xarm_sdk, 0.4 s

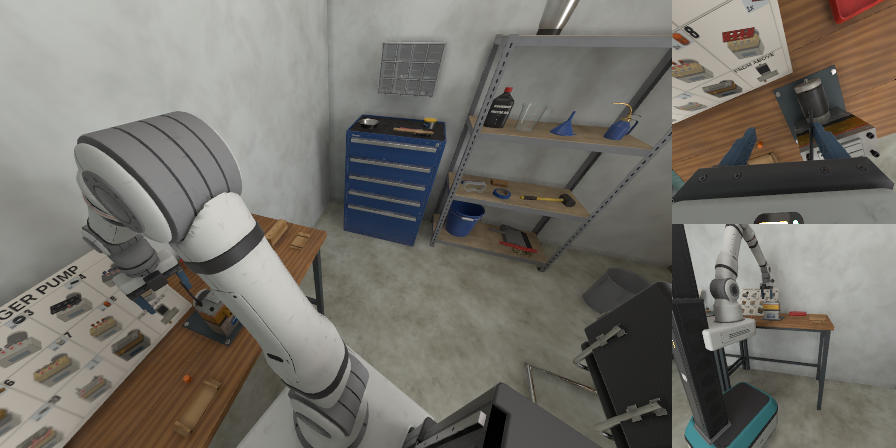R 521 107 974, 0 -1 -100, 4 -100 1, 80. Base. Head -51 40. Camera -23 85 1496, 48 -59 -64, -77 -63 0
arm.set_servo_cartesian([520.6, 106.9, 974.5, 179.7, 0.2, 2.4])
arm.set_gripper_position(618)
base.move(0.0, 0.0, 0.0)
head.move(-50.8, 40.1)

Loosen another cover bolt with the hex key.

arm.set_servo_cartesian([489.2, 77.6, 974.6, 180.0, 5.2, 2.3])
